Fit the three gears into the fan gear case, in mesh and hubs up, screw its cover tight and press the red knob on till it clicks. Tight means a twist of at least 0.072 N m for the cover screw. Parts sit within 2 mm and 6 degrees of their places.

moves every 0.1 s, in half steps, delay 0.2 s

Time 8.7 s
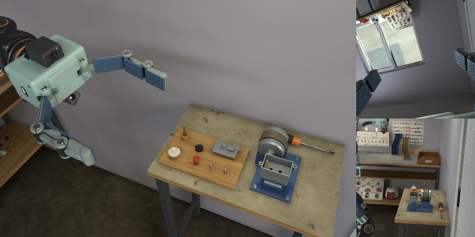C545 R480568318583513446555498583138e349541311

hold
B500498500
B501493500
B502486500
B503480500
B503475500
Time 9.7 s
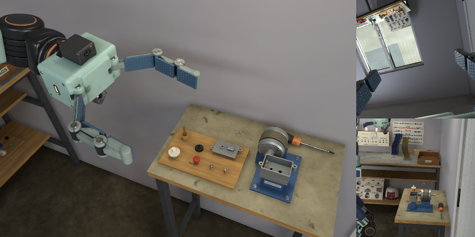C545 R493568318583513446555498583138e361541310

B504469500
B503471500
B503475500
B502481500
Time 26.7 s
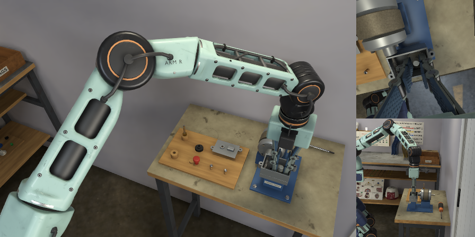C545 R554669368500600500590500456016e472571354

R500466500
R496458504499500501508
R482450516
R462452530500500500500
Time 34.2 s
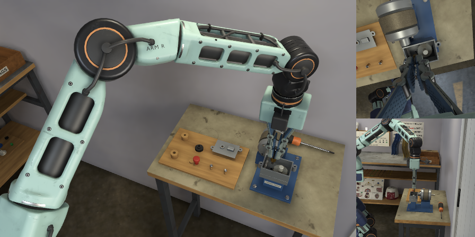C545 R549657370500600499590500456004e466564353

R500512500
R500512500
R500510500
R500510500
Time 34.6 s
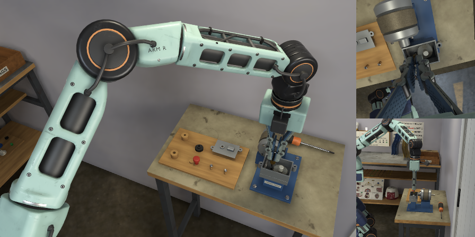C545 R549659370500600499590500456004e466565354

R500512500e499508507
R500512500
R500512500
R500510500
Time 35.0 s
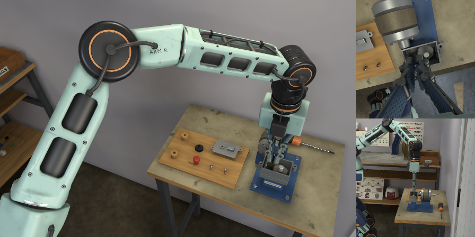C545 R549662370500600499590500456004e466566354

R500514500
R500512500
R500510500
R500508500
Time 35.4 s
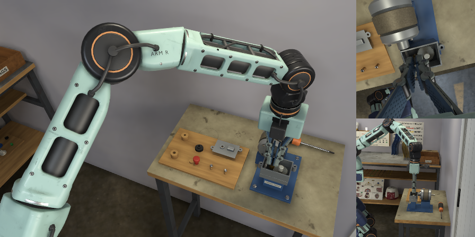C545 R549664370500600499590500456004e467568355

hold
hold
R501502501500500500514
R501500501500500500507
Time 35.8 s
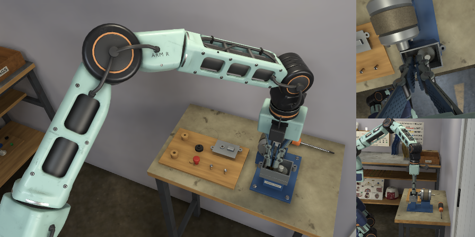C545 R549666370500600499590499456004e467568355

hold
hold
hold
hold
R499490499
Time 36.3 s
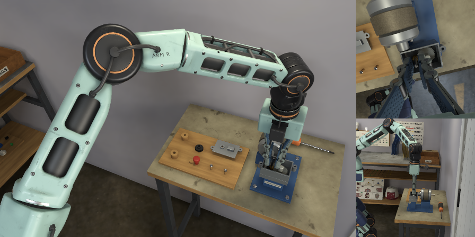C545 R549666370500600499590499456013e467568355

R499478499500500500513
R500462500
R497452503500502500500
R476456516500514500500
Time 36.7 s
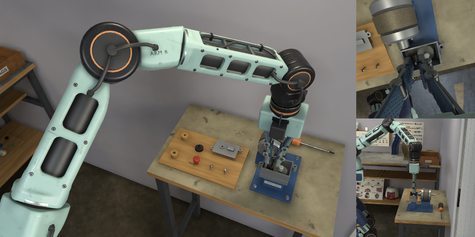C545 R549662370500600500590499456017e466567355

R453466533500532500500e455486514
R431492550500556500500e438496528
R417512558501576501500e427504537
R415524557501582501500
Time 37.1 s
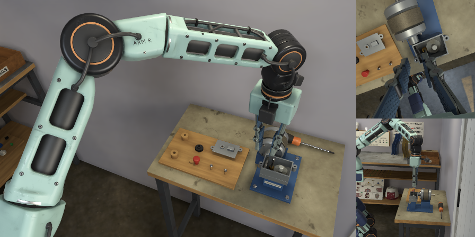C545 R542654375501600500581499441026e460563355

R418530557501584501500
R421534554501586501500
R421534554500586500500e429530534
R420542555500584500500e428538536
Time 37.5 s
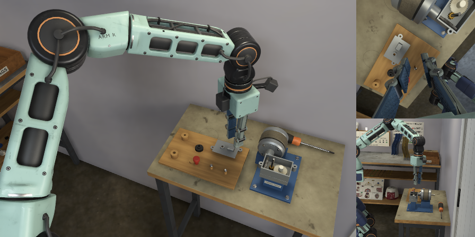C545 R523659387500600500531500405026e444565362

R420550555501582501500e432540531
R434558544501564501500e449540526
R451562533501544501500e465538521
R473552518501522501500
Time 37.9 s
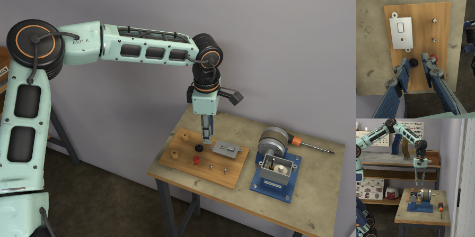C545 R506669399500600499470499405026e429572369

R489538509
R497520503
R499506501501500499500
hold
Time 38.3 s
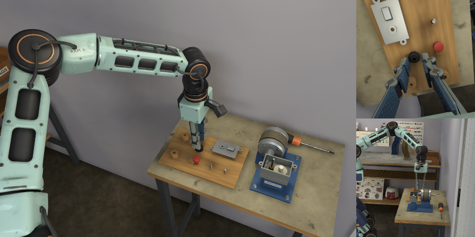C545 R501679402500600499456499410026e424579373

R500498500500500500500
hold
hold
R500510503
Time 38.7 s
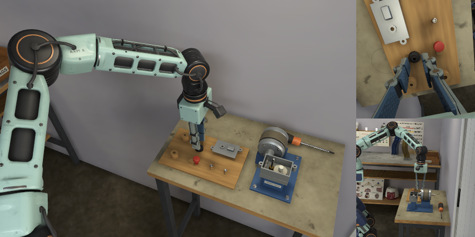C545 R501679402500600499456500410026e424579373

R501518504
R500520503
R500518500
R500514500
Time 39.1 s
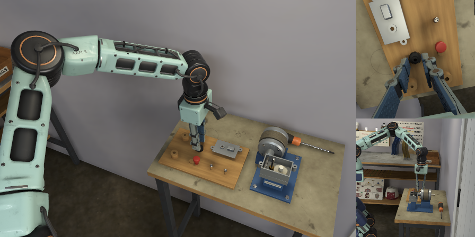C545 R501682403500600499456500410026e425580373

R500510500
R500506500
hold
hold
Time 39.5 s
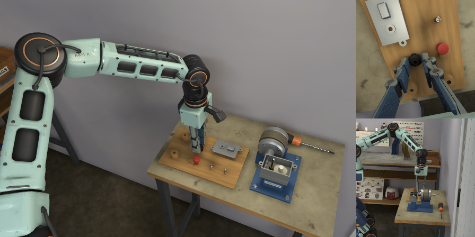C545 R501685403500600499456499410026e425581374

R500500500500500500474
hold
hold
hold
hold
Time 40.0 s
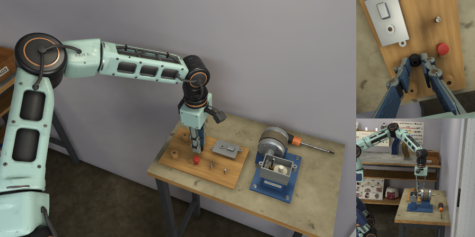C545 R501685403500600499456500410018e425581374

hold
hold
hold
R500492500
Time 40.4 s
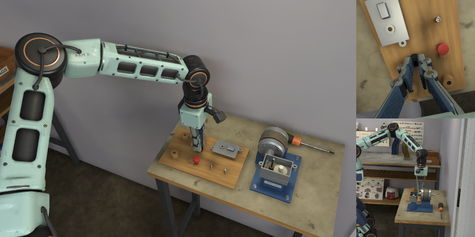C545 R501685403500600499456500410012e425581374

R500482500
R500462500
R503442500e494478489
R508422494e496472484
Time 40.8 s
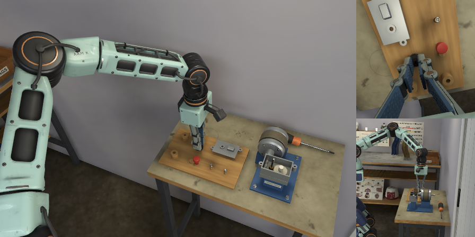C545 R501682403500600499456500410012e425580374

R517410489e504462479
R535406476e520460477
R554412460e535466479
R572430447e552476481
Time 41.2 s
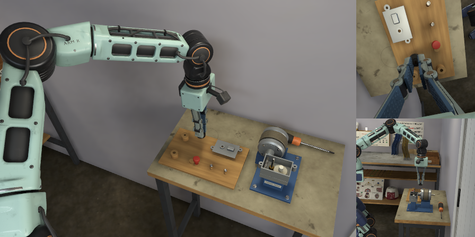C545 R504664401501600500456500410012e424573370

R586452439e565486486
R595476433e574496489
R599490432e579504488
R597498430e581510487
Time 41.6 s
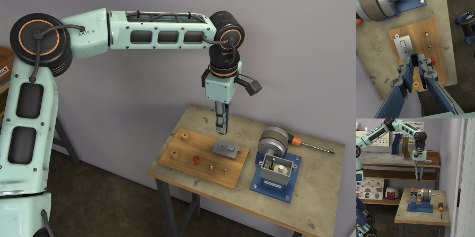C545 R520651390500600500456500410012e435568366

R596502432e581514484
R580508442
R562514455
R540520472
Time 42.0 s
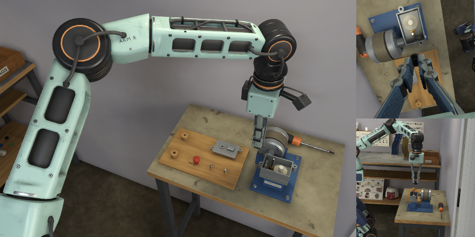C545 R541651375499600500456499410012e453570363

R521522487
R507514496
R500504500
hold
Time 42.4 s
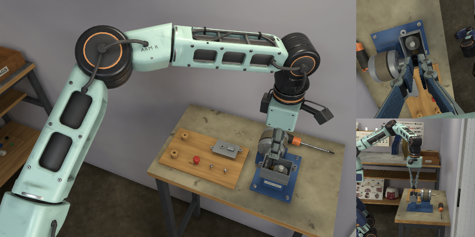C545 R549655370500600500456500410012e462573361

hold
hold
R501504501
R501510504
R501512504
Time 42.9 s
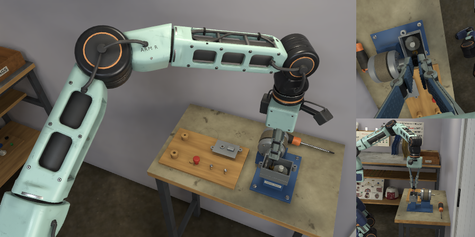C545 R549655370500600500456500410012e462573361

R500512500
R500510500
R500512500500500500508
R500512500
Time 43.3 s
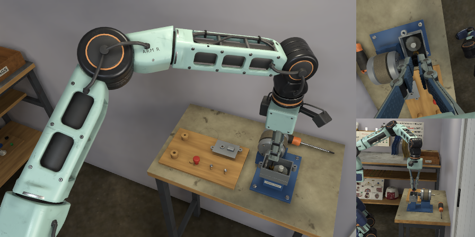C545 R549657370500600500456500410012e463574362

R499512499
R500510500
R500510500
R500512500
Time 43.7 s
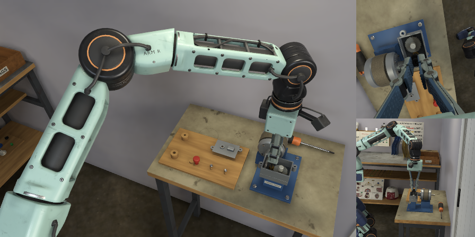C545 R549660370500600500456500410012e463575362

R500512500
R500512500
R500512500
R500510500
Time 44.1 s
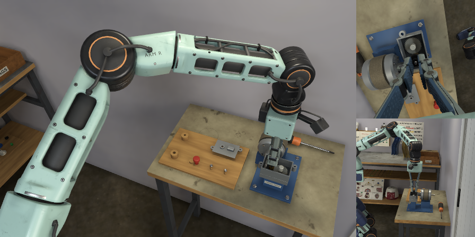C545 R549662371500600500456500410012e463576363

R500510500e499510507
R500510500
R500512500
R500510500
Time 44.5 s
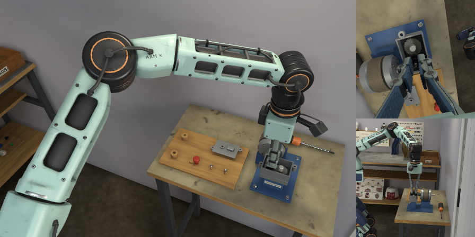C545 R549665370500600500456500410012e463577363

R500508500
hold
hold
R500500500500500500514
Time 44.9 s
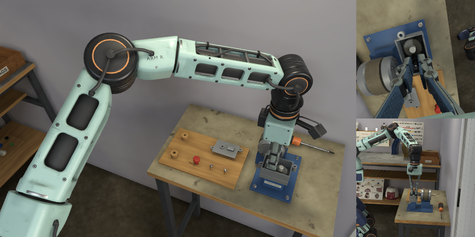C545 R549666371500600500456500410012e463578364

R500500500500500500505
hold
hold
hold
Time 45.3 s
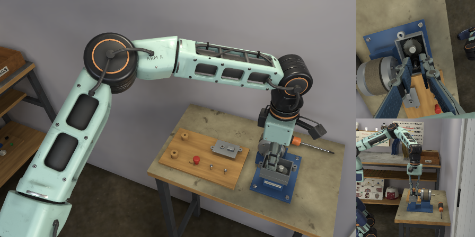C545 R549667370500600500456500410018e463578364

hold
R500490500
R500480500500500500512
R500468500
R499460501
R489454514
